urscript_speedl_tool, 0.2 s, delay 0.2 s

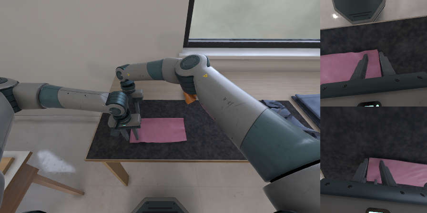R -145 608 438, 6 94 -32, 100 -4 5, 38. L -141 614 324, 5 100 0, -100 6 -3, 38. Base. Head 0 49. Camera 640, 0 75 66, 100 0 0

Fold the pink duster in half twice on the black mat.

speedl(in_tool([0.004, -0.001, 0.009, 0.00, 0.00, 0.00]), a=5) # right
rq_move(179) # right
speedl(in_tool([-0.001, 0.002, 0.009, 0.00, 0.00, 0.00]), a=5) # left
rq_move(179) # left
set_base([0.000, 0.000, 0.00])
set_head([0.00, 0.00])
